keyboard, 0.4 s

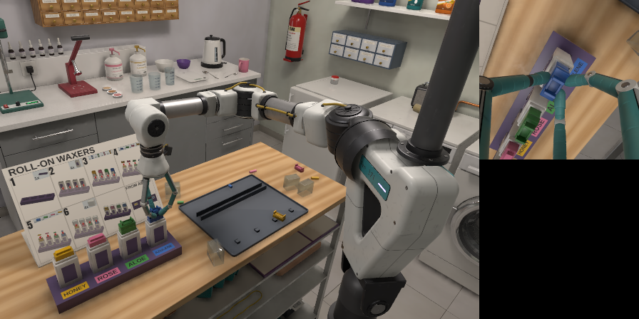R -208 659 817, -1 100 2, 64 2 -77, 16, tips 0 -19 199, 10 8 197, -10 7 197. Base. Camera 811, 3 49 87, 100 -6 0

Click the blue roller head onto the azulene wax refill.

> d1 f5 x3 index 2 0 1 middle -2 -2 1
